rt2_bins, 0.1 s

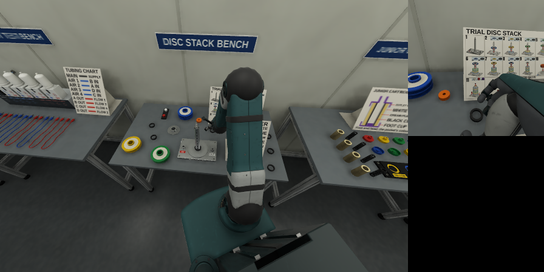R 593 -97 164, 44 38 -81, 60 -80 -5, 36, tips 15 11 113, 15 82 114, 6 43 74. Base. Camera 10 147 850, 58 -21 -79, -34 -94 0

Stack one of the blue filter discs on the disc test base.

0 147 130 126 129 126 129 158 128 128 128 128 128 128 128 128 128 128 128 128
